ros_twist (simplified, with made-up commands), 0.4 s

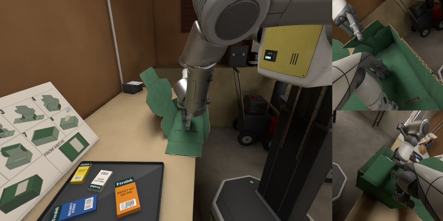R 364 -314 941, 0 1 -100, 38 93 1, 0, tips 31 106 100, 29 158 101, 6 37 82, -11 34 77. L 431 -122 868, 1 -1 -100, 29 96 -1, 68, tips 12 -9 134, 25 -93 135, 6 -93 135, -11 -93 132. Camera 636 527 1263, -14 -89 -43, -98 17 -4

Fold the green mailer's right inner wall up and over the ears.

right_twist: {linear: {x: 0.001, y: 0.008, z: -0.002}, angular: {x: -0.44, y: 0.18, z: 0.01}}
right_gripper: {position: 0.000}
right_thumb: {thumb_x: 0.000, thumb_y: 0.000, thumb_z: 0.000}
right_index: {index_x: 0.000, index_y: -0.035, index_z: 0.036}
right_middle: {middle_x: 0.000, middle_y: 0.000, middle_z: 0.000}
right_ring: {ring_x: 0.000, ring_y: 0.000, ring_z: 0.000}
left_twist: {linear: {x: 0.000, y: 0.000, z: 0.000}, angular: {x: 0.00, y: 0.00, z: 0.00}}
left_gripper: {position: 0.064}
left_thumb: {thumb_x: 0.000, thumb_y: 0.000, thumb_z: 0.000}
left_index: {index_x: 0.000, index_y: 0.000, index_z: 0.000}
left_middle: {middle_x: 0.000, middle_y: 0.000, middle_z: 0.000}
left_ring: {ring_x: 0.000, ring_y: 0.000, ring_z: 0.000}
